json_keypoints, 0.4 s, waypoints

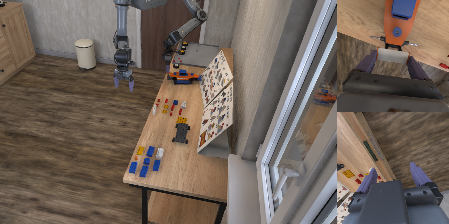R 359 -524 984, 0 0 -100, -94 -34 0, 94. L 245 -4 879, 0 0 -100, 69 -73 0, 85. Base. Camera 1478 -1374 1885, -52 59 -61, 73 69 5
{"right": {"points": [358.7, -523.8, 1104.0, 412.3, -504.2, 984.0, 305.2, -543.2, 983.9]}, "left": {"points": [245.7, -3.8, 998.7, 281.2, -41.9, 878.6, 209.3, 34.3, 878.8]}, "base": [0.0, 0.0, 0.000]}

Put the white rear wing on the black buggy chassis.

{"right": {"points": [358.7, -523.7, 1103.9, 412.3, -504.1, 983.9, 305.2, -543.0, 983.9]}, "left": {"points": [248.9, 0.1, 989.0, 278.1, -37.2, 869.2, 213.5, 31.1, 869.0]}}
